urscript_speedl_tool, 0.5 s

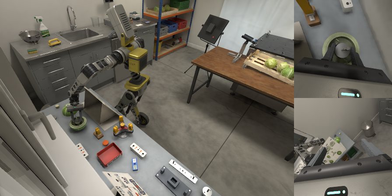R -336 556 1541, -71 50 -50, -29 43 85, 110. L -504 959 831, 14 81 -57, -97 0 -24, 45. Base. Camera 1041, 3 65 76, 100 -4 0

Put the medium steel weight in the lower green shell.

speedl(in_tool([0.000, 0.000, 0.000, 0.00, 0.00, 0.00]), a=5) # right
rq_move(0) # right
speedl(in_tool([-0.012, 0.001, 0.018, 0.00, 0.00, 0.00]), a=5) # left
rq_move(115) # left
set_base([0.000, 0.000, 0.000])
